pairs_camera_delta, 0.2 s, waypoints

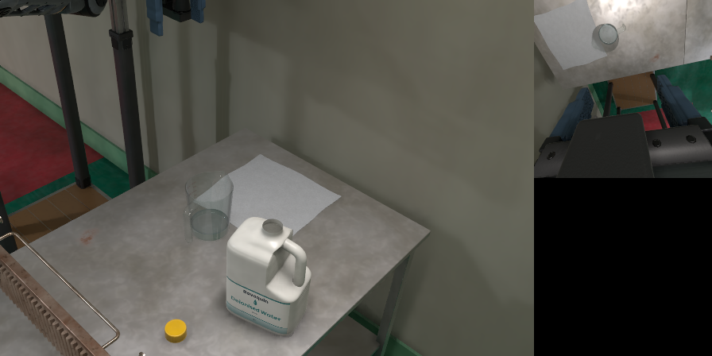R -172 -301 1094, -6 78 62, -70 41 -58, 88. Camera 1736, 5 -79 -61

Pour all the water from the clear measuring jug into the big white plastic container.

position x=-2 y=+32 z=+18 rotation rx=+0.9 ry=+3.0 rz=+3.5 grip=-38
